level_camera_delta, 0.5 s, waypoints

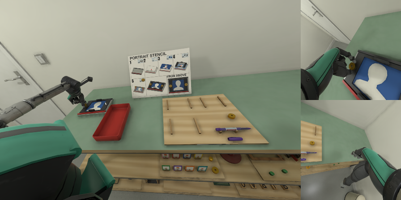R 434 167 111, 0 100 0, 65 0 76, 96, tips 15 -12 123, 21 106 124, 4 106 125, -13 107 122, -28 104 102. L -518 368 547, 0 100 0, 81 0 -58, 4, tips 0 -34 124, 29 -60 126, 7 -45 69, -10 -42 62, -21 -40 56. Base. Head 41 26. Camera 409, -8 58 81, 99 14 0

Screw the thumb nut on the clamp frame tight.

R500500500t500500500 L500500500500500500515t515510500i485490500m500500499r500500499l500500500 B500500500 E499500
